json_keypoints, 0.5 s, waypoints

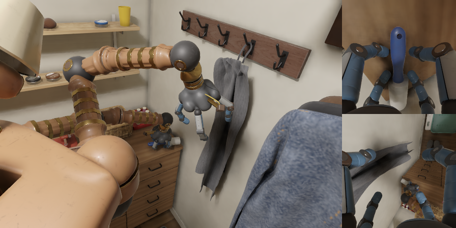R 427 -461 562, 34 -33 -88, 5 94 -33, 131, tips 0 -76 179, 75 0 179, 0 75 179, -76 0 178. L 846 -199 29, 33 18 -93, 23 94 26, 65, tips 0 42 179, 42 0 179, 0 -42 178, -42 0 179. Camera -246 -443 1002, 82 14 -55, 22 -97 9
{"right": {"points": [386.3, -421.0, 667.6, 422.6, -532.0, 587.0, 430.5, -389.6, 536.5], "thumb": [0.0, -75.6, 178.9], "index": [75.3, 0.2, 178.6], "middle": [0.1, 75.3, 178.8], "ring": [-76.4, 0.3, 178.5]}, "left": {"points": [806.6, -219.8, 140.9, 855.5, -159.1, 40.4, 835.9, -238.5, 18.5], "thumb": [0.0, 42.3, 179.0], "index": [42.2, -0.1, 178.7], "middle": [0.0, -41.9, 178.5], "ring": [-42.1, 0.1, 178.5]}}

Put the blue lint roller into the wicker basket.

{"right": {"points": [386.4, -420.8, 667.6, 422.6, -532.1, 587.3, 430.5, -389.2, 536.4], "thumb": [0.0, -75.4, 178.7], "index": [75.6, 0.3, 178.6], "middle": [0.0, 75.8, 178.7], "ring": [-76.7, 0.3, 178.3]}, "left": {"points": [805.6, -220.9, 142.4, 854.7, -159.9, 42.0, 834.9, -239.9, 19.9], "thumb": [0.0, 42.2, 178.8], "index": [43.0, -0.1, 178.9], "middle": [0.0, -41.7, 178.4], "ring": [-41.9, 0.0, 178.5]}}
